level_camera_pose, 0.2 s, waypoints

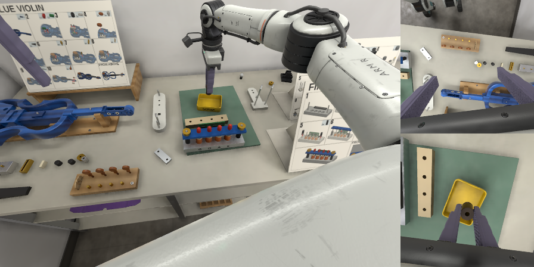R 38 409 554, 0 100 0, -14 0 99, 25. L -357 165 227, 0 100 0, -93 0 -37, 128. Base. Head -22 53. Camera 511, 0 80 60, 100 0 0
R510602389500600500486500599025 L411541307500600500407500463128 B500500500 E500500

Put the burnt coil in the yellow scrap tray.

R510604388500600500486500599019
